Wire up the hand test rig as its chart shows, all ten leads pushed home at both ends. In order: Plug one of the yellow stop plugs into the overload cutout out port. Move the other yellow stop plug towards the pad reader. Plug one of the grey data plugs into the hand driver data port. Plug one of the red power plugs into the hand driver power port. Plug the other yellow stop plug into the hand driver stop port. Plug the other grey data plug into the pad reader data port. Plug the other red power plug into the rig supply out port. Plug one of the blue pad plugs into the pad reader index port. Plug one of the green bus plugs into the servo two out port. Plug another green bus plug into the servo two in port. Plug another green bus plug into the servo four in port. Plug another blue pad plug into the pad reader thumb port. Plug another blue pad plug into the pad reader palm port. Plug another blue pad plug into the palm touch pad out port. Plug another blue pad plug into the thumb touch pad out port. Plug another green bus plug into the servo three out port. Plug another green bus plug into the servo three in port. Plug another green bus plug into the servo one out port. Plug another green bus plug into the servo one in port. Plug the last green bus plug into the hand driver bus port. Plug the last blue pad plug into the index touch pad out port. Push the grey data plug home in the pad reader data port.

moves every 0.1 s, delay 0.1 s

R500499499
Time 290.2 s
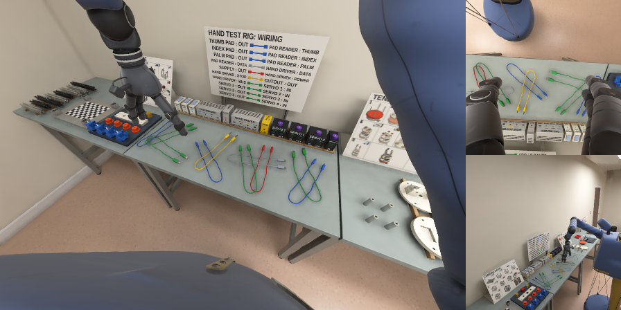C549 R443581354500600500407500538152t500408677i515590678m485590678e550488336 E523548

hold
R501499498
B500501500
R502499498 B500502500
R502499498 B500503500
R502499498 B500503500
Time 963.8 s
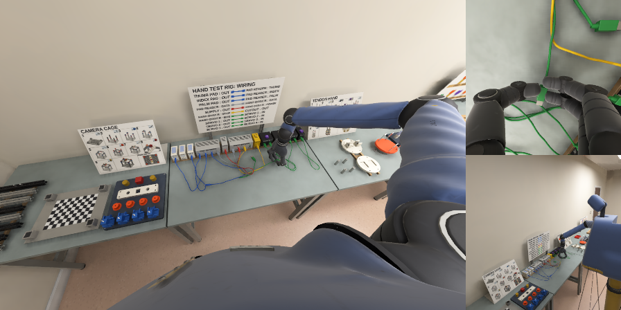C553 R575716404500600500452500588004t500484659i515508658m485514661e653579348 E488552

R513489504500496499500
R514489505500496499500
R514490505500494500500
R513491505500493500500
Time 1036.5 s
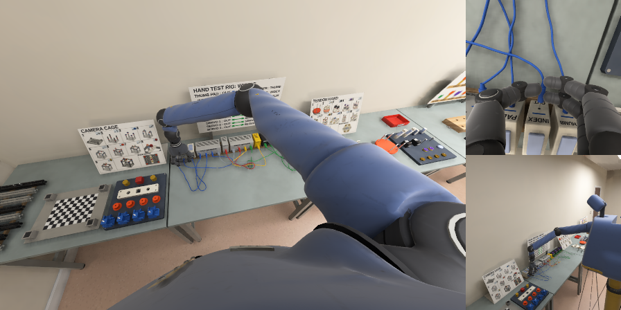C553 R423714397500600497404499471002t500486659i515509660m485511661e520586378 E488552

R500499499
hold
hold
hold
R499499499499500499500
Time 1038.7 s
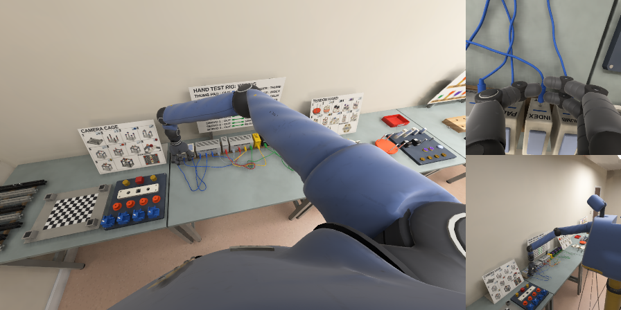C553 R423714400501600495404499470002t500486659i515509660m485511661e519586377 E488552

R499499502
R499499502
hold
R500498501
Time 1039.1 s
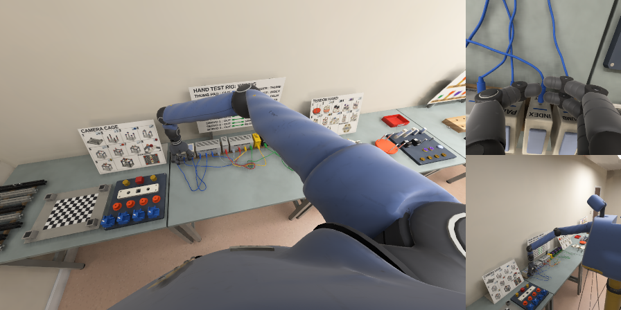C553 R423714401501600495404499470002t500486659i515509660m485511661e518586377 E488552

hold
hold
R499499500
hold
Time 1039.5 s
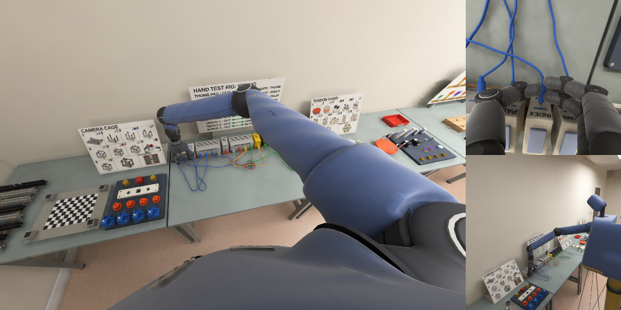C553 R423714401501600495405499470002t500486659i515509660m485511661e518586377 E488552

hold
Rt500512493i500491494m500489494
Rt500514491i500489493m500488493
hold
R499498502m500488493
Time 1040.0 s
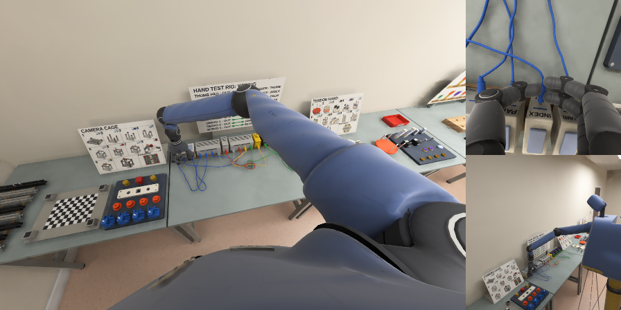C553 R422714401501600495404499470002t500486659i515509660m485511660e518586377 E488552

hold
R499498502
R499498503
R499498504
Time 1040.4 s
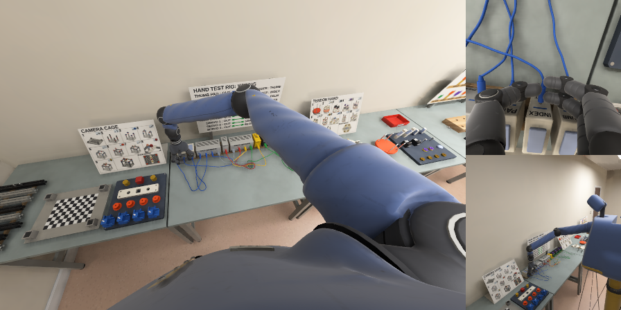C553 R422714401501600495404499470001t500486659i515509660m485511660e517586377 E488552

R499499504
R498499504
R499499504
R499498504
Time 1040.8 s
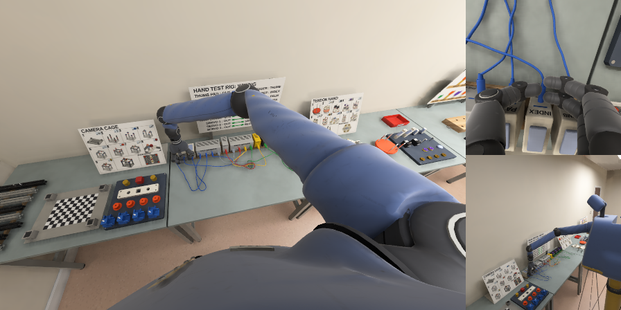C553 R422714402501600495404499470001t500486659i515509660m485510660e517586377 E488552

R499498504
R499499505
hold
hold
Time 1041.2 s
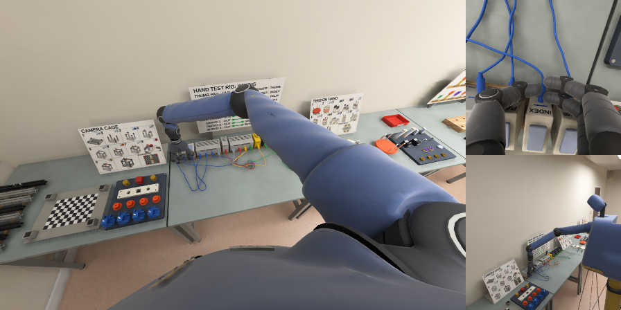C553 R422714403501600495404499470001t500486659i515509660m485510660e516586377 E488552

R499499505
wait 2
R500498503t500513492i500490494m500489494
R501497500t500508495i500496496m500495496
R501497499t500501499i500503499m500502499
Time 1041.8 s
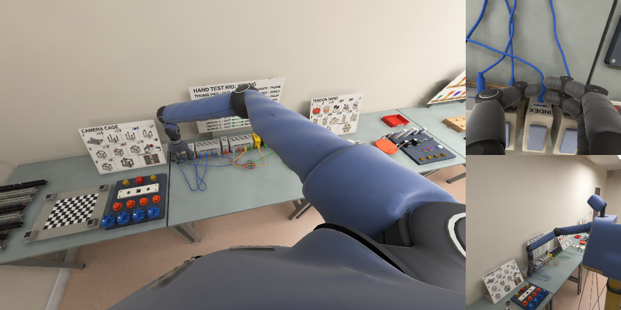C553 R422714403501600495404499470001t500486659i515509660m485510660e516586377 E488552

R501497498t500498500i500506500m500504500
R501496496t500495500i500507500m500505500
R501496495t500495500m500505500
R500495495
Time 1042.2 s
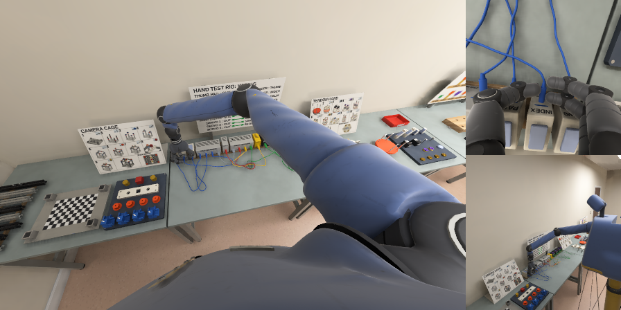C553 R423713401500600495404499471010t500483658i515515660m485515660e518586377 E488552

R500493495m500501500
R500491495500500499500
R501489496t500499500i500502500m500501500
R501485495
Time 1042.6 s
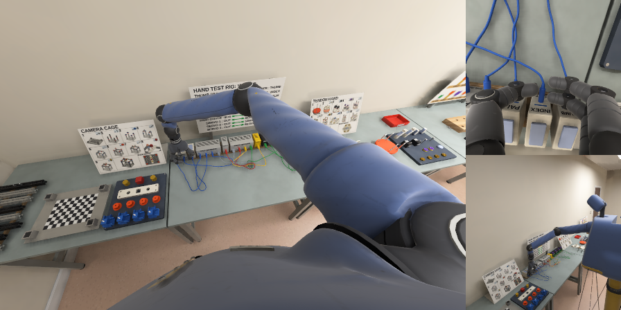C553 R423710400501600495404500471014t500481658i515517660m485518660e519585377 E488552

R501483494t500498500i500502500m500502500e501485504
R500485493e498481504
R501487492t500496500i500504500m500504500e499485502
R502482489t500496500i500504500m500504500
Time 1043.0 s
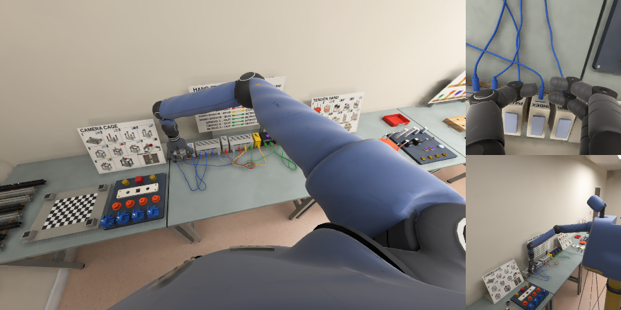C553 R423703398501600496404500471018t500479658i515519660m485519660e520577379 E488552

R503476486e505480504
R506472480t500492501i500508500m500508500e507472506
R509470475500501500500t500497500i500503500m500503500e509466506
R513472471t500490502i500510500m500510500
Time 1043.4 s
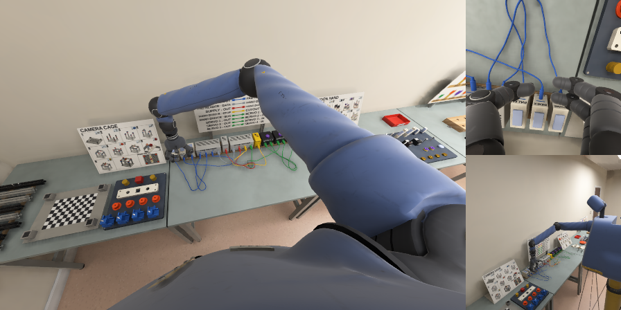C553 R426692391501600496404500471031t500472659i515526660m485526660e524567382 E488552

R517475469500502500500t500498500i500502500m500502500e518482505
R518479468t500492502i500509504m500509504
R518479469500502499500t500494503e515481504
R518481467500502499500t500491510i500514515m500514515
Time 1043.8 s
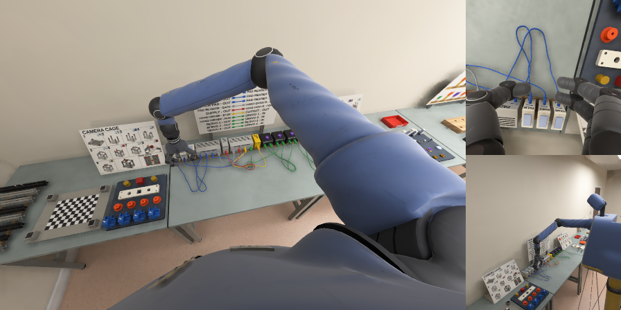C553 R433685378500600497404499473045t500466660i515533662m485533663e532560385 E488552

R517478468500502499500t500493509i500505505m500505505e515484503
R517478468500502500500t500492512i500510511m500510511
R518480468500502499500t500496504i500501501m500501501e512487502
R517479469500502499500t500491505i500508505m500508505e505472500
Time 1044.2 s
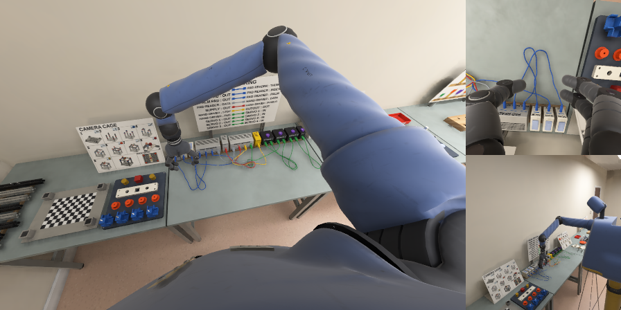C553 R442672364500600499403500477068t500455673i515546675m485546675e539548386 E488552

R516481468500502499500t500498501i500499501m500499501e503470499
R514483471500501500500t500493502i500508503m500508503
R512484476500501500500t500488501i500512502m500512502
R509488483500501499500t500480501i500521501m500521501
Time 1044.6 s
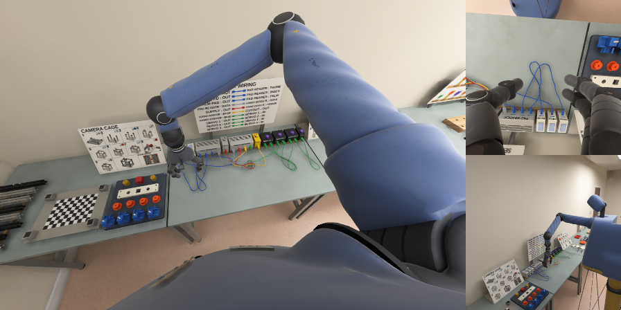C553 R449667352500600500402500479080t500448676i515551677m485551678e542540386 E488552

R505494489t500476500i500522500m500524500
R500497494t500474500i500521500m500526499
R499498497t500480500i500523499m500518500
R499499498500500500500t500488500
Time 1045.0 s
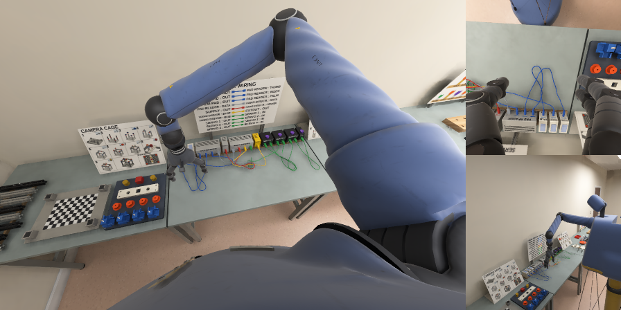C553 R451665348500600500402500480140t500417677i515578679m485581678e542538386 E488552

Ri500508500m500507500
Rt500496499
Rt500498500
R499499499t500500499i500499500m500499500
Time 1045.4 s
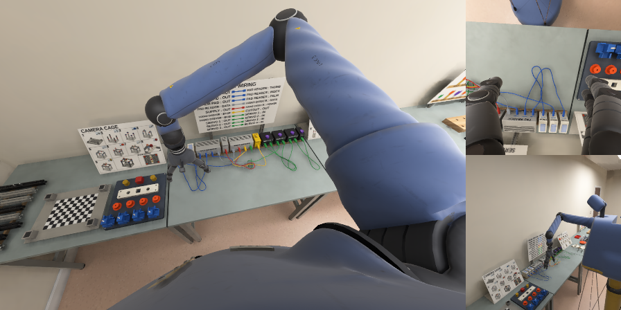C553 R451665348500600500402500480152t500408676i515591678m485591678e542539386 E488552

R500499501498500499500t500501500
R500499502496500499500t500503500i500497500m500497500e506501501
R501501505492500499500t500505502i500496501m500496501
R502502508489500498500t500504500i500497500m500497500
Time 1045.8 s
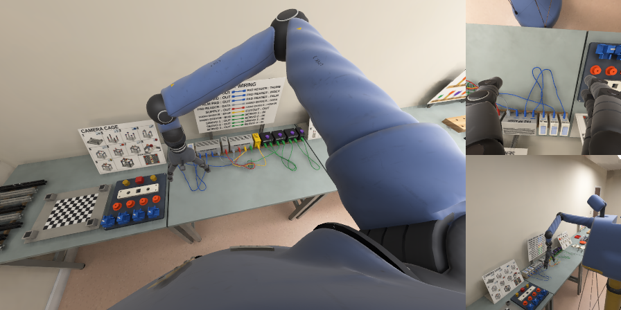C553 R451665349501600495402500480152t500410677i515588678m485588678e543539386 E488552

R504504509486500497500t500503501i500498501m500498501
R504504511485500496500t500509503i500493502m500493502
R503504511484500496500t500503499i500497499m500497499
R503504510483499497500e499510500
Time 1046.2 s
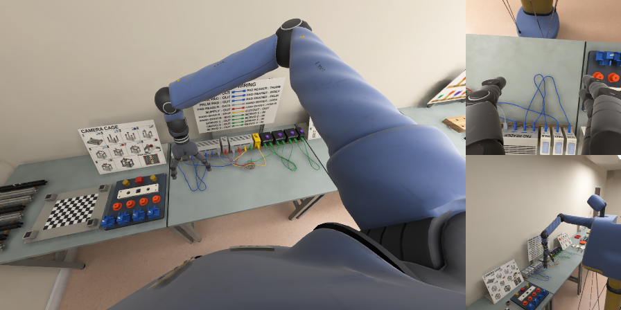C553 R453667353506596474402501479143t500418679i515583680m485583680e548544387 E488552

R504504510484499497500t500499497i500499498m500500498e492502499
R504504511484500496500t500502499i500497499m500497499e485497498
R503504511484500496500t500504500i500495500m500495500
R504506510484500496500t500504500i500495500m500495500e478510498
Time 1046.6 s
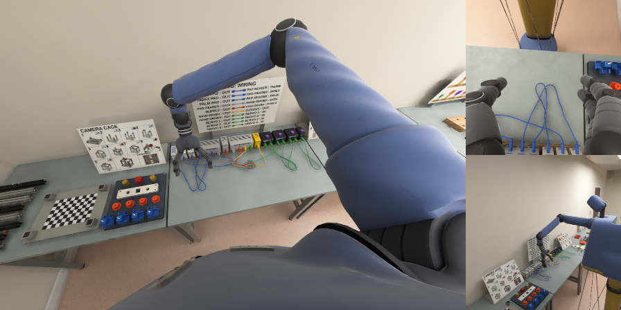C553 R455667358511586451402500478138t500419676i515579678m485580678e545542386 E488552

R503504510484500497500t500503500i500495500m500495500e470503496
R504506510484499497500t500507500i500495500m500495500e461500494
R504506509484499496500t500503500i500495500m500495500
R504506509484500496500t500505500i500494500m500495500e446505487
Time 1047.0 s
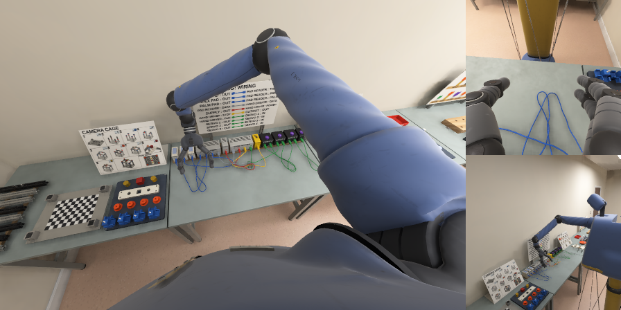C553 R457673362516571431403499478125t500425677i515573678m485573678e533548385 E488552

R503504509485500496500t500501500i500494500m500495500
R503504508487499497500t500502500m500495500e433502477
R501503504491499498500t500508500i500495500m500495500
Rt500504500m500495500
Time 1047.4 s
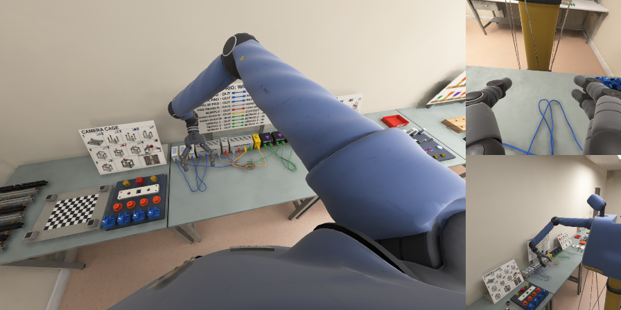C553 R459674366518553417403499478116t500428677i515567678m485567678e511548378 E488552

R501497499t500503500
R502500497500500499500t500502500
Rt500499500i500498500m500498500
Rt500504501i500495501m500495501
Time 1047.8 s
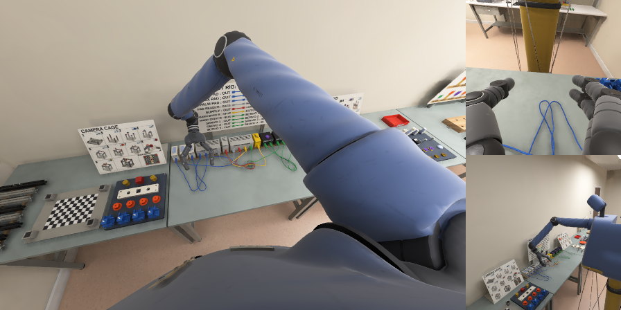C553 R459673367519552417403499478108t500433677i515564678m485564678e505548376 E488552

Rt500502500i500500501m500500501
Ri500501500m500501500
hold
R500500497
hold
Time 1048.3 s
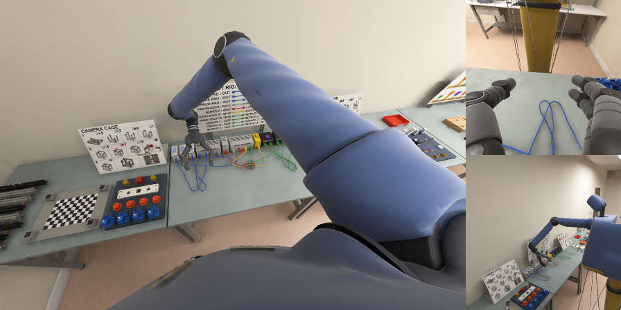C553 R459673367519552417403499478105t500435677i515563678m485563678e505548376 E488552

hold
hold
R501500499501500500500t500502500i500498500m500498500
R502501501503500501500t500506500i500495500m500495500
R504502504507500502500t500501500i500499500m500499500e521498508
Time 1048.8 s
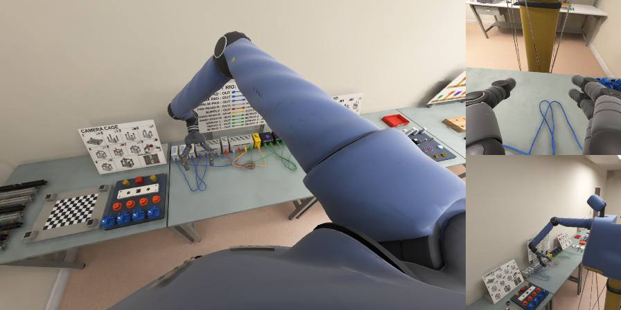C553 R460674367519553417403500477103t500436677i515562678m485562678e508548377 E488552

R506504508510501502500t500508500i500494500m500494500
R507505511512501503500t500501500i500496500m500497500
R507506512513501504500t500506500i500491500m500491500
R508504514514501504500t500508500i500495500m500495500
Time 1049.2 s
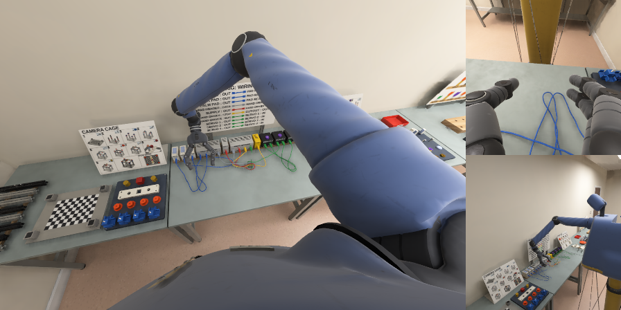C553 R462678370517563424403499478093t500442677i515557678m485557678e519549381 E488552

R508505513514501504500t500509500i500492500m500492500
R508505512514501504500t500508499i500495500m500495500
R508505512515500504500t500506495i500492495m500492495
R508505512515500504500t500508491i500489488m500489488
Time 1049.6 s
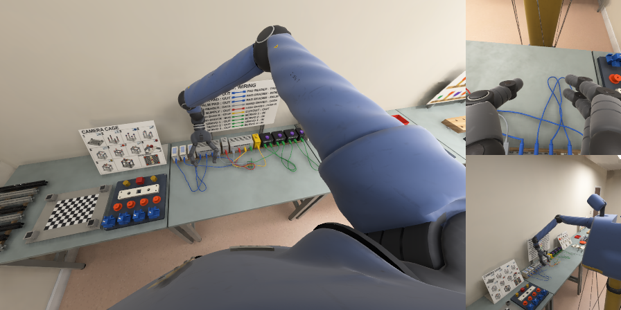C553 R465681377512578439402498479076t500450677i515549678m485549678e536546385 E488552

R508505512514501504500t500507491i500492490m500487483
R508505512514501504500t500506492i500496493m500496493
R508506512514501504500t500505492i500493492m500494494e524493500
R509505513514501504500t500508492i500490493m500496497
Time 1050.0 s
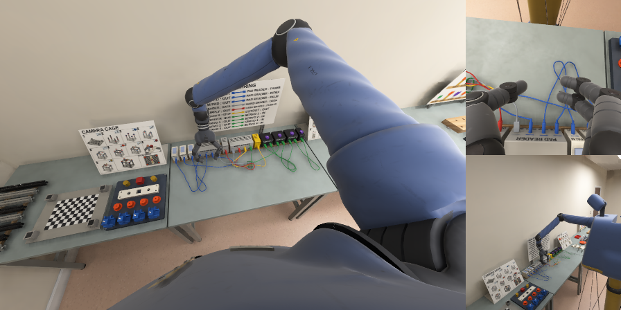C553 R469684384507590457402497478054t500460666i515538667m485535663e549543386 E488552

R509505513514501504500t500507495i500493496m500492497
R509504513514501504500t500506498i500493499m500491499
R509507511514501503500t500504500i500491500m500491500
R508507511514500503500t500504500i500495499
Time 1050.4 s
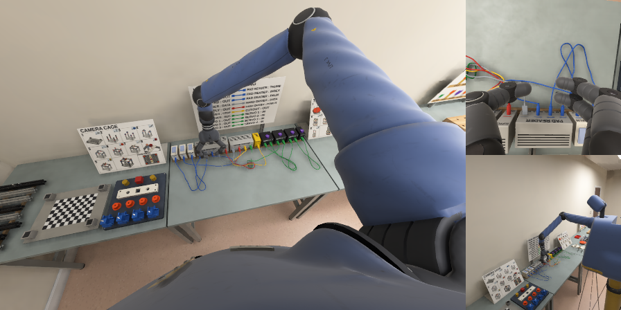C553 R473685391501597476402496479037t500469658i515529660m485528661e559538386 E488552

R508508512513500503500t500504500i500495499m500494499
R508513515511500503500t500509500i500495500m500494499e512506500
R507519518508500503500t500510500m500495499e513520501
R506525522505501502500t500503500i500495500m500496500e513534502
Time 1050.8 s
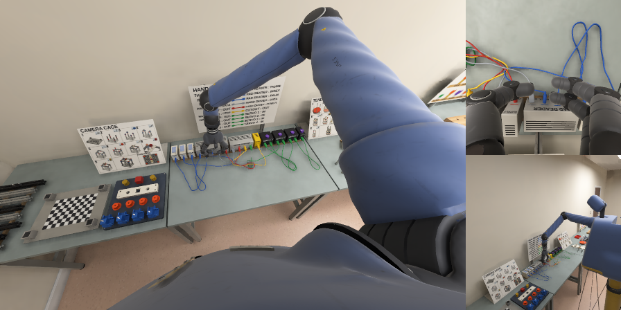C553 R476689397496600495402495479023t500475659i515521660m485520660e565538386 E488552

R506528524t500502500
R504528520501500500500t500499499i500499499m500499500
R501526514t500504497i500496498m500496498
R499519507t500501500i500499500m500499500
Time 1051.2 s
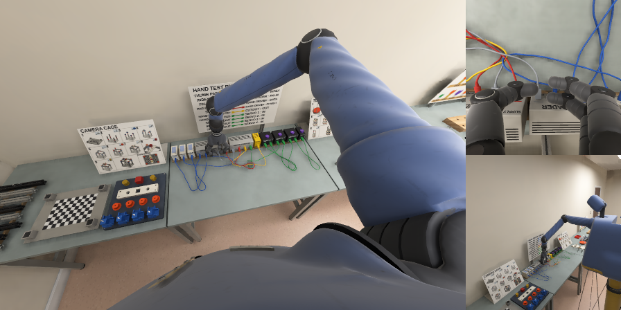C553 R479702407495600498402495479014t500480658i515517660m485516660e567550387 E488552

R499511503t500504499i500497499m500497499
Rt500500501i500501501m500501501
R499500499t500500501m500502501
hold
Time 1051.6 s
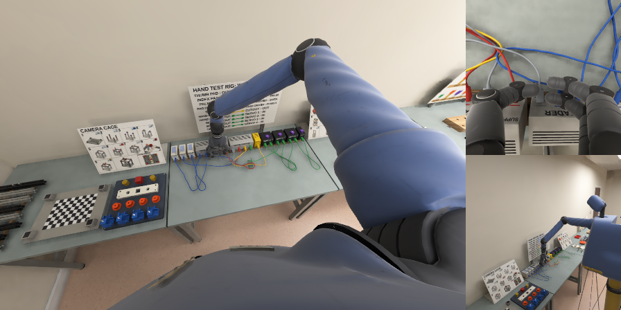C553 R479708410495600499402495479009t500483657i515515659m485514659e566555387 E488552

hold
hold
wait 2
R499498500
hold
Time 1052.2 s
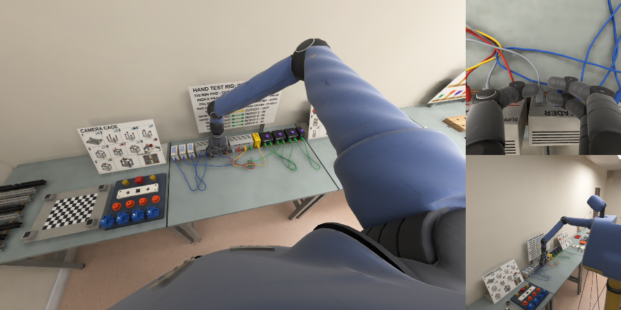C553 R479708410495600499402495479012t500482658i515516660m485516660e566555387 E488552

hold
hold
R499500499
R500502500
R500503500
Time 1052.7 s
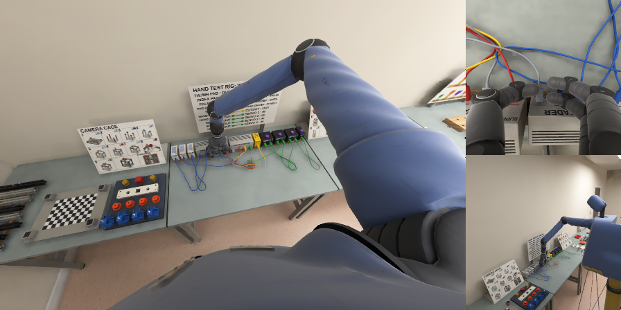C553 R479709410495600499402495479012t500482658i515516660m485516660e566555387 E488552

R500504499
R500504498
R500503499
R500502500
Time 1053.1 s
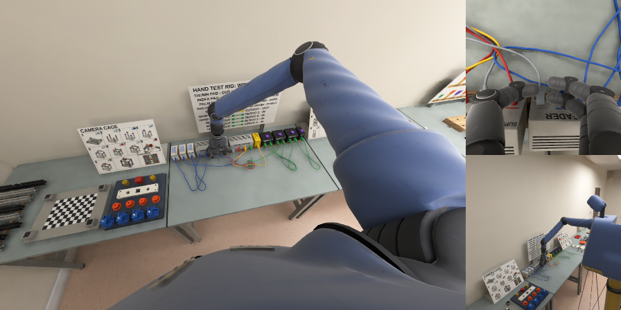C553 R479711410495600499402495479012t500482658i515516660m485516660e566557387 E488552

hold
R499500499
hold
hold
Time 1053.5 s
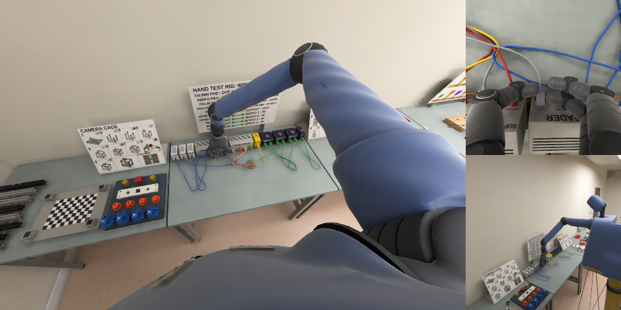C553 R479712411495600499402495479012t500482658i515516660m485516660e566558387 E488552

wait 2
R499498500
R499498501
R499499501
R499499501
R499499501
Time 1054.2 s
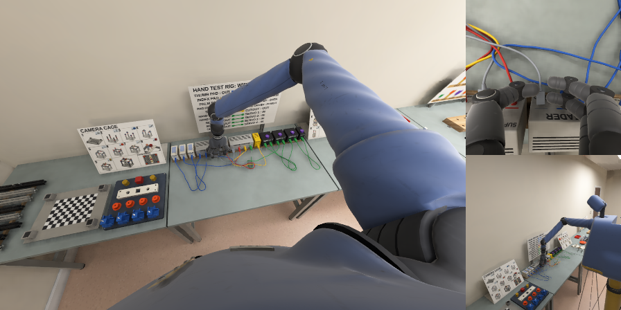C553 R479712411495600499402495479012t500482658i515516660m485516660e565558387 E488552

hold
R499499500
R499499501
R499499502
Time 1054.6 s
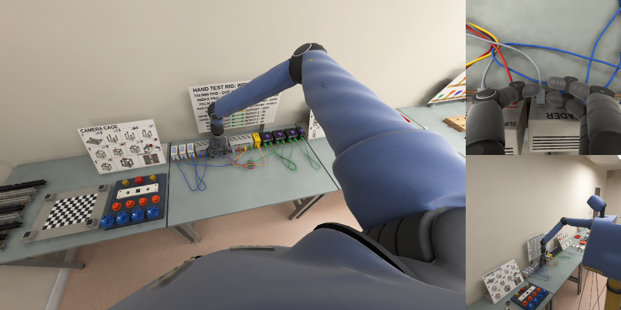C553 R479712412495600499402495479012t500482658i515516660m485516660e565558387 E488552

R498499503
Re494500500
R497499504
hold
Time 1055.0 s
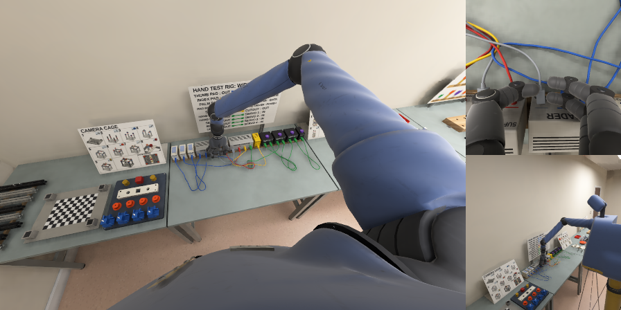C553 R479713413495600499402495479012t500482658i515516660m485516660e564559387 E488552

R500498499500500500500
hold
hold
hold
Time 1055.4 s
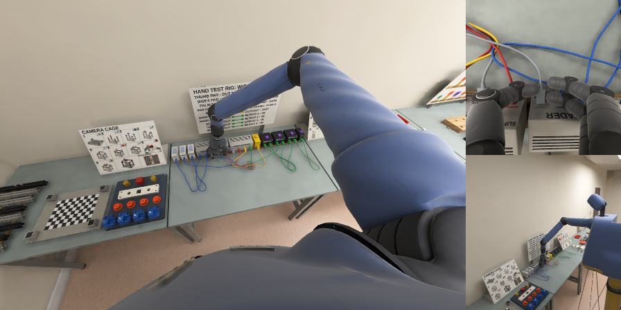C553 R479714412495600498402495479012t500482658i515516660m485516660e564560387 E488552

hold
Rt500500501
hold
R499499500
R498499501
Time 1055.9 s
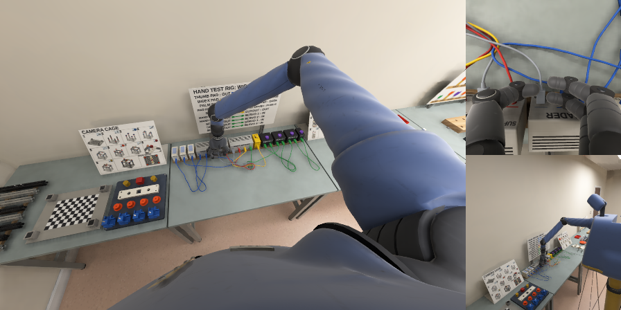C553 R479714412495600498402495479011t500482659i515516660m485516660e565560387 E488552

R498499502
R498499503
hold
R498499504
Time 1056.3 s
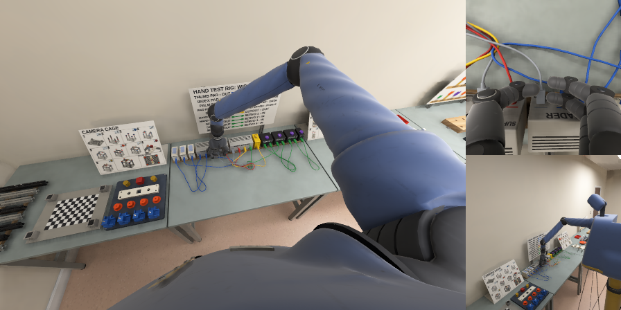C553 R479714412495600498402495479011t500482659i515516660m485516660e564560387 E488552

R498499505
R498498506
hold
R498498507
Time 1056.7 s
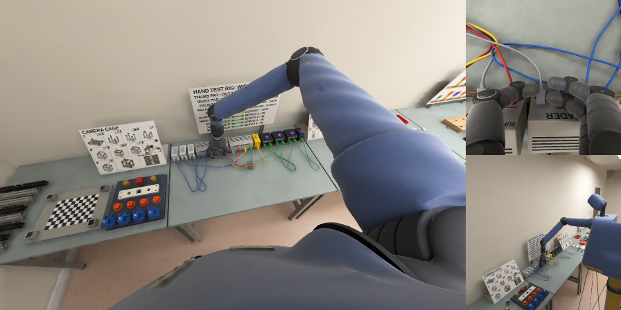C553 R478714413495600498402495479011t500482659i515516660m485516660e564561388 E488552

Rt500499500
hold
hold
hold
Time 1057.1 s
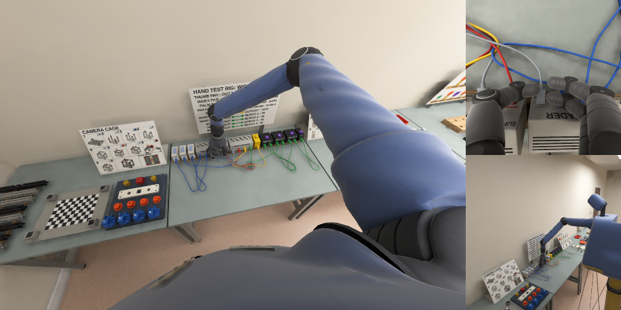C553 R478714413495600498402495479011t500482658i515516660m485516660e564561388 E488552

hold
R498498503
R499497499
R500496497
R501494495t500500501
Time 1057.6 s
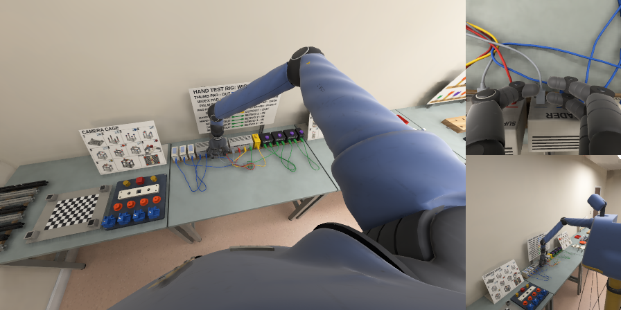C553 R479714412495600498402495479012t500482658i515516660m485516660e564560387 E488552

R501491494
R500488493i500501500m500501500
R500487494
R500487494t500497499i500504500m500503500e500492500
